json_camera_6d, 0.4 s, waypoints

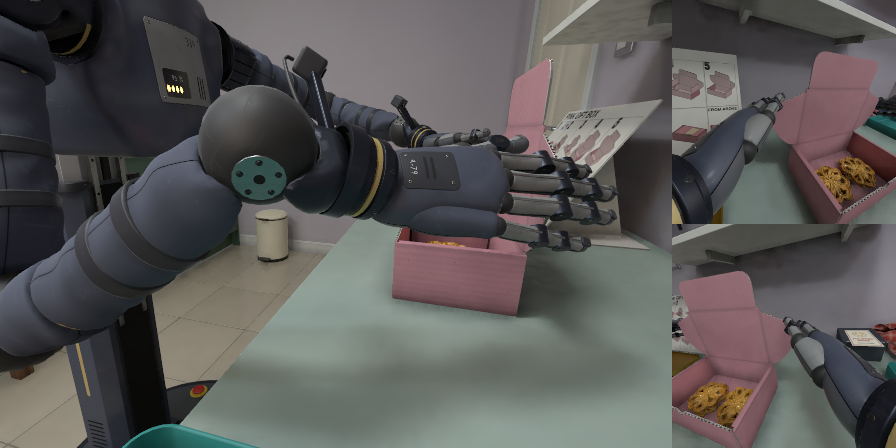R 132 -2 334, 45 43 78, 89 -23 -39, 30, tips 56 104 74, 27 143 98, 4 153 102, -18 145 98, -39 121 88. L 239 -95 636, -5 81 -58, -89 23 40, 28, tips 56 -104 75, 26 -141 100, 5 -153 102, -18 -144 98, -39 -121 88. Base. Camera 1011, 1 -96 -27
{"right": {"position": [0.132, -0.002, 0.334], "rotation": [-0.013, -0.874, 0.485, 0.894, -0.227, -0.386], "gripper": 0.030, "thumb": [0.056, 0.104, 0.074], "index": [0.027, 0.143, 0.098], "middle": [0.004, 0.153, 0.102], "ring": [-0.018, 0.145, 0.098], "little": [-0.039, 0.121, 0.088]}, "left": {"position": [0.239, -0.095, 0.636], "rotation": [-0.461, -0.540, -0.705, -0.886, 0.232, 0.402], "gripper": 0.028, "thumb": [0.056, -0.104, 0.075], "index": [0.026, -0.141, 0.100], "middle": [0.005, -0.153, 0.102], "ring": [-0.018, -0.144, 0.098], "little": [-0.039, -0.121, 0.088]}, "base": [0.000, 0.000, 0.000]}

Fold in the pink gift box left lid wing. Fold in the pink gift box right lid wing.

{"right": {"position": [0.152, 0.002, 0.334], "rotation": [-0.010, -0.874, 0.486, 0.892, -0.227, -0.391], "gripper": 0.029, "thumb": [0.056, 0.104, 0.074], "index": [0.027, 0.143, 0.097], "middle": [0.004, 0.154, 0.102], "ring": [-0.018, 0.145, 0.098], "little": [-0.040, 0.122, 0.086]}, "left": {"position": [0.255, -0.085, 0.631], "rotation": [-0.430, -0.534, -0.728, -0.903, 0.242, 0.356], "gripper": 0.028, "thumb": [0.056, -0.104, 0.075], "index": [0.027, -0.143, 0.097], "middle": [0.005, -0.153, 0.102], "ring": [-0.017, -0.145, 0.098], "little": [-0.040, -0.123, 0.085]}, "base": [0.000, 0.000, 0.000]}
